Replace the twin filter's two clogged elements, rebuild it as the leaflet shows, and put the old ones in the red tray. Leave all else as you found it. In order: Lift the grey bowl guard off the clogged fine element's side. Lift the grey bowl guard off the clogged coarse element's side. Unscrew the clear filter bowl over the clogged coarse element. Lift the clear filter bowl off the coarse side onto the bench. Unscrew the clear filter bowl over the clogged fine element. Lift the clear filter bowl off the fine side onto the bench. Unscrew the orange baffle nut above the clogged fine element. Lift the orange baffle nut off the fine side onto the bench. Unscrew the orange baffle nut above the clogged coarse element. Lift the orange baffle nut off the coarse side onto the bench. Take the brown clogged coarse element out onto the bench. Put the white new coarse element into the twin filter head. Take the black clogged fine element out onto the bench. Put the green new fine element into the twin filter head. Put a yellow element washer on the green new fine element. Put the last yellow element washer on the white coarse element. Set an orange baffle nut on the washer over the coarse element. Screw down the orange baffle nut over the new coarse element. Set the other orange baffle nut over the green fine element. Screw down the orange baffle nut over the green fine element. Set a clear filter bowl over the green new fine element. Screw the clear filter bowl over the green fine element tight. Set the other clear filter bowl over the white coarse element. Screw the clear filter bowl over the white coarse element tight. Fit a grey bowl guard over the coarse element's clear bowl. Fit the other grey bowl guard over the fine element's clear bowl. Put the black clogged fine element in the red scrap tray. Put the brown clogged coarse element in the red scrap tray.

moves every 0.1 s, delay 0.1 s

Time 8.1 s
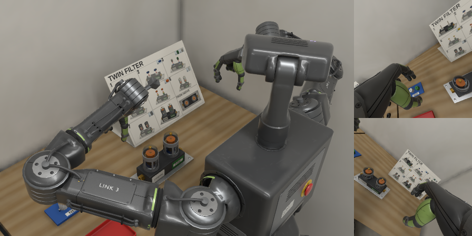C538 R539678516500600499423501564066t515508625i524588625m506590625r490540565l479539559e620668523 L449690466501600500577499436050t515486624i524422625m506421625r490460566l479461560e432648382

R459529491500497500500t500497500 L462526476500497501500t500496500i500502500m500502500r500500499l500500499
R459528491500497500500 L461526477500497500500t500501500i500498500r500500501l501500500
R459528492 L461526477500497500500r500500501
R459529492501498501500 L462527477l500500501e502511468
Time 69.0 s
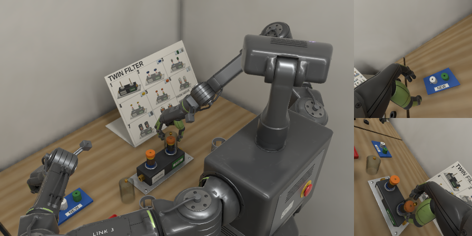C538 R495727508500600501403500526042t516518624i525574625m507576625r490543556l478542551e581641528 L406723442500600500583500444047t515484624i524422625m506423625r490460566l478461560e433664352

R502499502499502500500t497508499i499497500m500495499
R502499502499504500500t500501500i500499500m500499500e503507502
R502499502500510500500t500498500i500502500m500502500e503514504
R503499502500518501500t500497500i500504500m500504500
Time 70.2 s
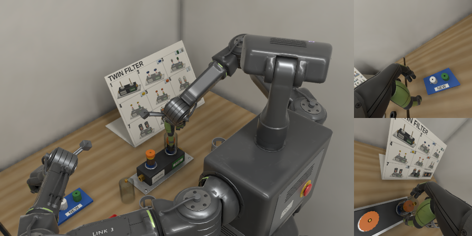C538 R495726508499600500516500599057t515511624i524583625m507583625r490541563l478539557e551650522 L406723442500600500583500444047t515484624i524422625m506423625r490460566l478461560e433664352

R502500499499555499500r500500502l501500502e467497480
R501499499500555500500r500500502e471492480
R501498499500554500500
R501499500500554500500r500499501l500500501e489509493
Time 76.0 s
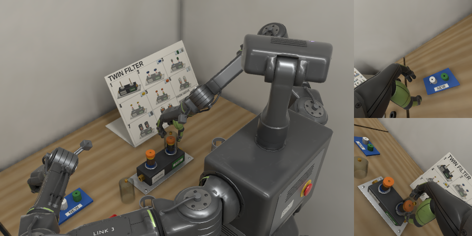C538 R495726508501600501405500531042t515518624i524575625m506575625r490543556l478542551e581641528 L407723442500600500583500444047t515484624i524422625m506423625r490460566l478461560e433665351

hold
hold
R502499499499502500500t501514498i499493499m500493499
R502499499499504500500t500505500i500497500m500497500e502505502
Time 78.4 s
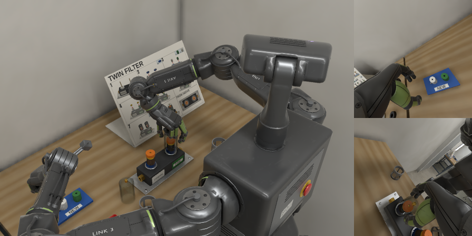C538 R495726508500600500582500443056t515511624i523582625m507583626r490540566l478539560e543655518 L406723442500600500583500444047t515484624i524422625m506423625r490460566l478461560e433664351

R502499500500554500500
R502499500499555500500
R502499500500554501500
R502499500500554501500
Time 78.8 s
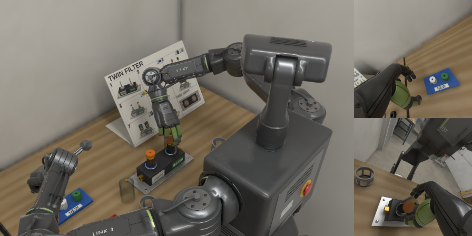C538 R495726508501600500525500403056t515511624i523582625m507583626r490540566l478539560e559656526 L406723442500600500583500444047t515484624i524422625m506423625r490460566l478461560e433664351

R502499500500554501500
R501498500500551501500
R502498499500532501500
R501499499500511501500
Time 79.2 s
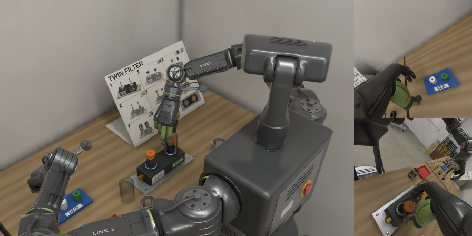C538 R495726508501600500450500413056t515511624i523582625m507583626r490540566l478539560e575653530 L407723442500600500583500444047t515484624i524422625m506423625r490460566l478461560e433664351

R500500499
hold
hold
hold
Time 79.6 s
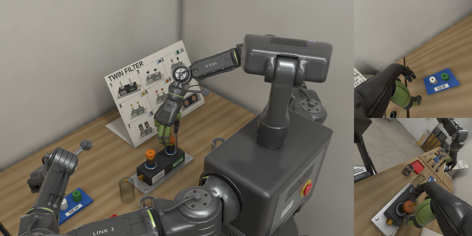C538 R495726508501600500449500414056t515511624i523582625m507583626r490540566l478539560e576653530 L406723442500600500583499444047t515484624i524422625m506423625r490460566l478461560e433664352

Rt500505500i500495500m500494500
hold
Rt500505500i500495500m500494500
Rt500499500i500495500m500495500
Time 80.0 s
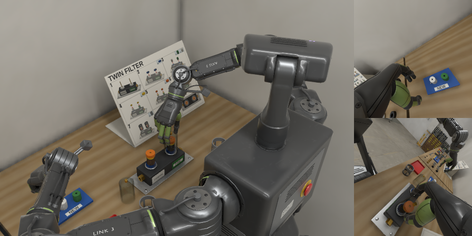C538 R495726508500600500449500414047t515515625i523577626m507577626r490540566l478539560e576653530 L407723442500600500583500444047t515484624i524422625m506423625r490460566l478461560e433664351

Rt500503500i500499500m500498500
Rt501511498i500496499m500496498r500500498l501500498
Rt501520497i499493499m499492497r500500497
Rt501521496i499492499m499490497r500500497l501500497
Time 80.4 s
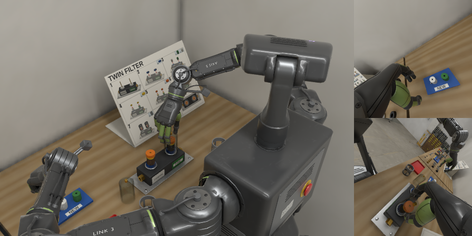C538 R495726508500600500449500414043t515517624i523575625m506575625r490540564l479539558e576653530 L407723442500600500583500444047t515484624i524422625m506423625r490460566l478461560e433664351

R502499499500488500500t501522495i499489498m500488497r500500497
R502499500500466500500r500500497l501500498
R501499500500450500500t501521496r500500497l500500498
R501499499500444500500t501519496i499490498r500500497l500500498
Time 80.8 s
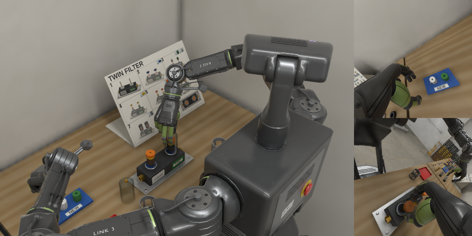C538 R495726508500600500490500401042t515518624i523574625m506575625r490540561l479539555e566656528 L406723442500600500583500444047t515484624i524422625m506423625r490460566l478461560e433664351

R502499499501444500500i499491498l500500498
R502499499501444500500t500517497i499492499m499490498r500501497l500501498
R502499500500443500500t500517497m500491498l500501498
R502499500500444500500t500517497i500493499m500492498
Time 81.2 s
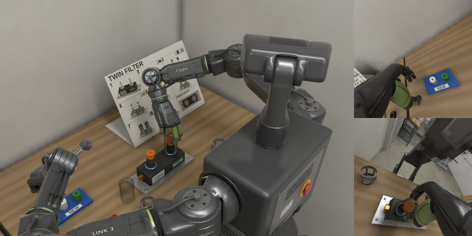C538 R495726508499600499566500425042t516517624i523574625m506574625r490541558l479540553e548658521 L406723442500600500583500444047t515484624i524422625m506423625r490460566l478461560e433664351

R502499500501444500500t500516497i500494499r500501499l500501499
R502499499502444500500l500501499e479484484
R502499499501444500500t499515498m500493498r500501499e483476485
R502499500501443500500r499501499
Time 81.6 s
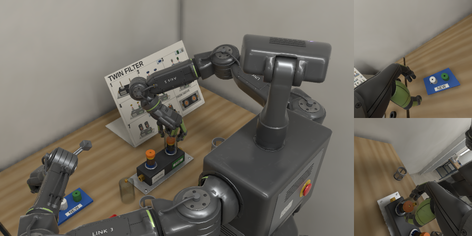C538 R495726508500600500600500498042t517516624i524574625m507574625r490542557l478541551e539652515 L406723442500600500583499444047t515484624i524422625m506423625r490460566l478461560e433665351

R502499500501443500500i499495499r499501499
R502499500501444500500
R502499500500444501500
R502499500500444501500t497515497
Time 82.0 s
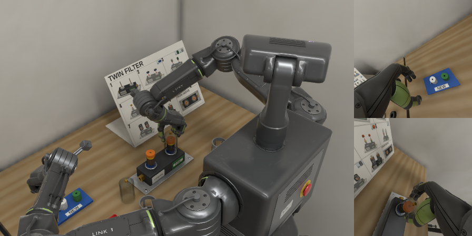C538 R495726509500600500561500579043t517516625i524574625m507574625r490542556l478541551e541645515 L406723442500600500583500444047t515484624i524422625m506423625r490460566l478461560e433665351

R502499500501443500500
R502499499501443500500
R502499499500443501500
R502499499499443501500t498517497i499493499m500492498r500501500
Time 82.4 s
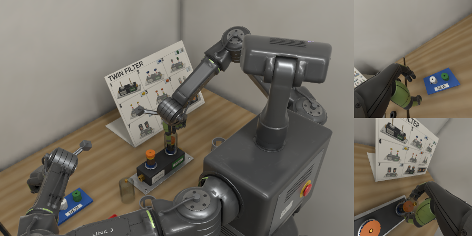C538 R495726508501600500493500600043t516517624i524574625m507575625r490542556l478541551e553639520 L406723442500600500583500444047t515484624i524422625m506423625r490460566l478461560e433665351

R502499499500444501500e548500519
R503499499500443501500m500491498e555512520
R503499499500443501500t498517497
R503499499499445501500
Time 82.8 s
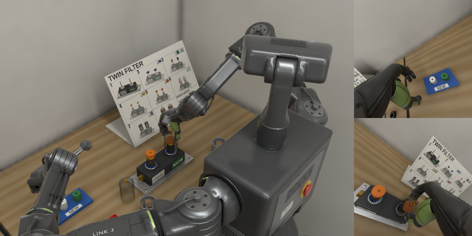C538 R495726508501600501416500554042t515517624i524574625m507575625r490543556l478541551e574641527 L407723442500600500583500444047t515484624i524422625m506423625r490460566l478461560e433665351

R502499499499455501500
R502499499499476501500
Rt498515497m499492498
hold
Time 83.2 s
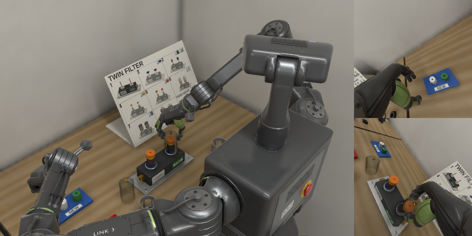C538 R495726508501600500403501526042t515517624i523574625m506575626r490543556l478541551e581639527 L406723442500600500583500444047t515484624i524422625m506423625r490460566l478461560e433665351

hold
R502499500500502501500t499508499i500496499m500495499
R502499500500504500500t500501500i500499500m500499500e503508503
R502499500500509500500t500498500i500502500m500502500e502513504
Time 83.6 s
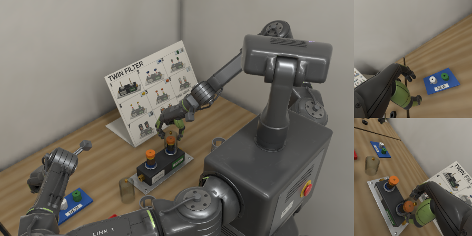C538 R495726508500600500405500530044t514516624i524575625m506576626r490543556l478541551e582641528 L406723442500600500583500444047t515484624i524422625m506423625r490460566l478461560e433665352

R502499500500517500500t501496500i500504500m500504500
R502499500500532500500t501494500i500507500m500507500r500499502l500499501
R501499500500546500500t501496500i500507500m500506499r500498503
R501500498500553500500t500498500i500504500m500503499r500497504l501498505e452503492
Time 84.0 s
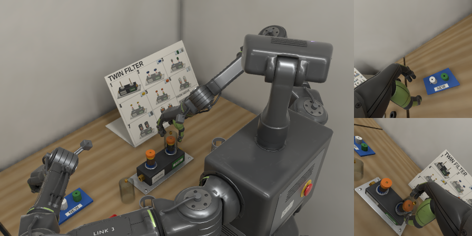C538 R495726508500600500425500567056t515511624i524582625m506583626r490542558l478541552e575645528 L407723442500600500583500444047t515484624i524422625m506423625r490460566l478461560e433665352

R500499498500555500500i500501500r500499506l501499504
R500499499500555500500i500499500m500499500
R501499499500555500500r500500504l500500502e455506484
R502499499500555499500
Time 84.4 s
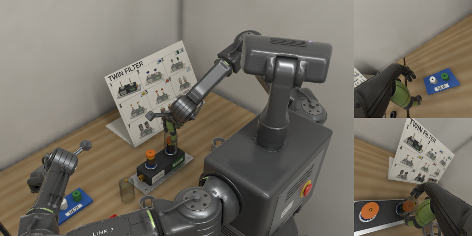C538 R495726508499600500507500600057t515511624i524582625m506582625r490540564l478539557e555647523 L406723442500600500583500444047t515484624i524422625m506423625r490460566l478461560e433665352

R502499499500555499500r500500502l500500502e463507482
R502500499499554499500e469500482
R501500499500554500500r500500501l501500502e473497482
R500499499500554500500e480497485
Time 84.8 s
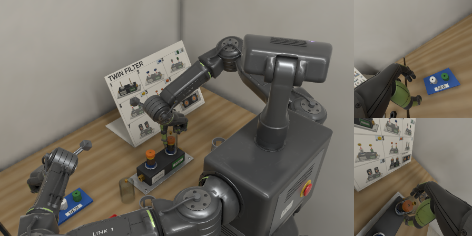C538 R495726508500600500570500572057t515511624i524582625m506582625r490541566l478539559e542648516 L406723442500600500583500444047t515484624i524422625m506423625r490460566l478461560e433664352

R501498500500554500500
R501498501500554500500
R502500500499554500500e500515502
R502500500499554501500
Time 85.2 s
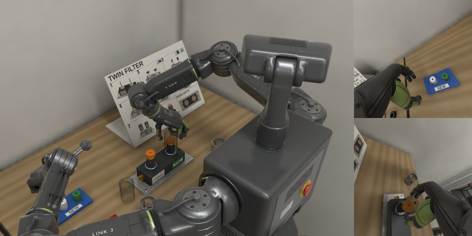C538 R495726508500600500600500499057t515511624i524582625m506582625r490540566l479539559e539652515 L406723442500600500583500444047t515484624i524422625m506423625r490460566l478461560e433664352

R502499500500554501500
R502499500500554500500
R502499500500553500500
R502499500500554500500
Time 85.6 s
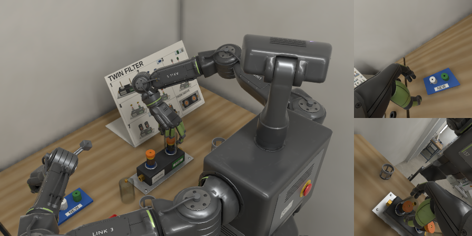C538 R495726508500600501569500427057t515511624i524582625m506582625r490540566l479539559e546656520 L406723442500600500583500444047t515484624i524422625m506423625r490460566l478461560e433664351

R502499500499554501500
R502499500499554501500
R502499500500554501500
R502499500500554500500
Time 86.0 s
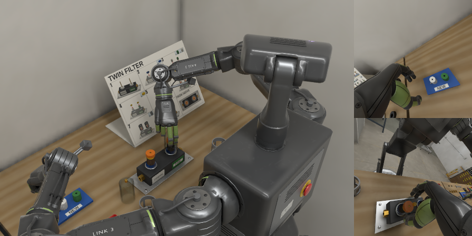C538 R495726508501600500495500400057t515511624i524582625m506582625r490540566l479539559e564655528 L406723442500600500583500444047t515484624i524422625m506423625r490460566l478461560e433664351

R502499500500550501500
R502499499500531501500
R501498498500511501500
R500499499500502501500
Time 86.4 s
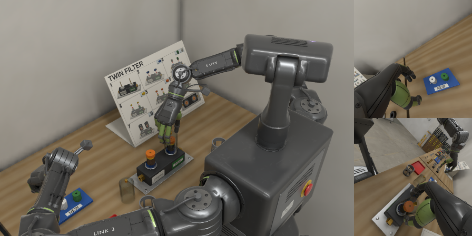C538 R495726508500600500449500414057t515511624i524582625m506582625r490540566l479539559e576653530 L407723442500600500583500444047t515484624i524422625m506423625r490460566l478461560e433664351

hold
Rt500505500i500495500m500495500
R501499500
R501499501t500505500i500495500m500495500
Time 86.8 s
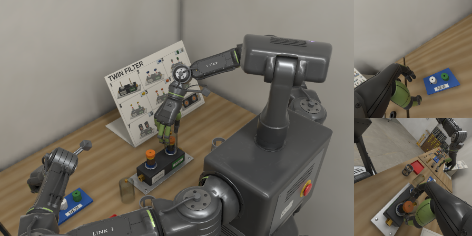C538 R495726508500600500449500414049t515514624i524578625m506579625r490540566l479539559e576653530 L406723442500600500583499444047t515484624i524422625m506423625r490460566l478461560e433665351

Rt500504500i500495500m500495500
Rt500504500
Rt500501500i500499500m500499500
R501499501500496500500t500509499i499496499m500497499r500500499l500500499
R501499501501477500500t501517497i499492499m500493498r500500497l500500497
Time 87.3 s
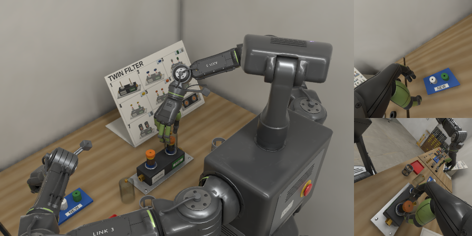C538 R495726508500600500451500413045t515517624i524577626m506576625r490540566l479539559e575653530 L406723442500600500583500444047t515484624i524422625m506423625r490460566l478461560e433664351

R501499500501457500500t501521496i499489498m500490497e459506492
R501499500500447500500i499488498r500500497l501500497
R501499499500444500500t501520496i499486498m500488497r500500497
R501499499501444500500l501501498
